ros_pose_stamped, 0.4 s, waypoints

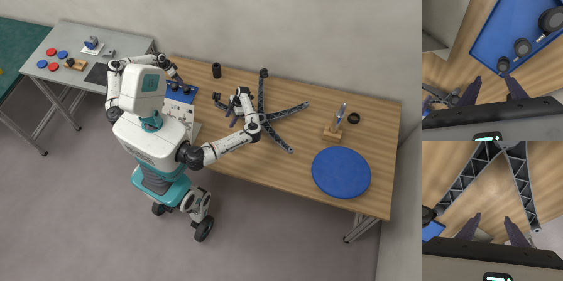R 487 -148 130, -25 23 -94, -67 -74 -1, 70. L 588 272 136, 16 -37 -92, 53 81 -23, 66. Base. Camera -418 -763 1806, 38 33 -87, 53 -84 -9
right_pose: {position: {x: 0.4868, y: -0.1484, z: 0.1304}, orientation: {x: -0.920, y: 0.353, z: 0.159, w: 0.064}}
right_gripper: {position: 0.0699}
left_pose: {position: {x: 0.5884, y: 0.2717, z: 0.1363}, orientation: {x: 0.261, y: 0.943, z: -0.158, w: 0.128}}
left_gripper: {position: 0.0663}
base: {forward: 0.0000, left: 0.0000, turn_left: 0.000}

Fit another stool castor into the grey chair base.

right_pose: {position: {x: 0.4435, y: -0.2206, z: 0.1193}, orientation: {x: -0.972, y: 0.161, z: 0.172, w: 0.027}}
left_pose: {position: {x: 0.5947, y: 0.3032, z: 0.1200}, orientation: {x: 0.430, y: 0.886, z: -0.083, w: 0.151}}
